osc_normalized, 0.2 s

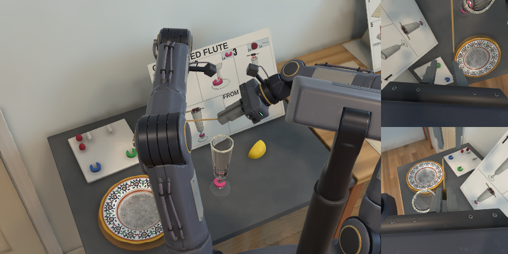R 455 55 241, 7 82 -57, 100 -9 0, 9. L 487 179 269, 8 3 -100, -96 28 -7, 31. Base. Camera -421 273 1150, 68 -10 -72, -17 -99 -2

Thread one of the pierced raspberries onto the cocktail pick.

[0.000, 0.000, 0.000, 0.000, 0.000, 0.000, 1.00, 0.137, 0.289, -0.118, 0.057, -0.098, -0.265, 0.44, 0.000, 0.000, 0.000]
